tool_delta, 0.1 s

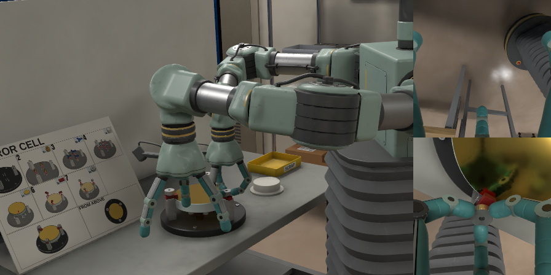R 17 559 1426, 0 100 0, 63 0 78, 19, tips 0 -18 131, 14 9 132, -16 8 132. L -65 435 1007, 0 100 0, -2 0 100, 142, tips 0 82 147, 71 -41 147, -71 -41 147. Base. Camera 647, -2 27 96, 100 6 0

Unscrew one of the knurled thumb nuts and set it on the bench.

R501500499500500427485t500507496i490491492m514496492 L500500500 B500500500
